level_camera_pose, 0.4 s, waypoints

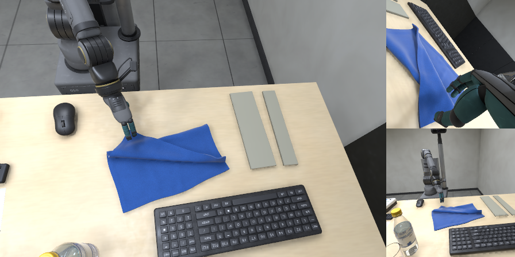R -135 613 305, 3 100 -6, 39 -7 -92, 40, tips 13 13 104, 18 66 105, 3 65 105. Camera 1537, 7 89 45, 100 -7 0
R466653326503600494539493408040t500500500i500500500m500500500

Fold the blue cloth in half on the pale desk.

R462654327502600494537494407040i500501500m500499500
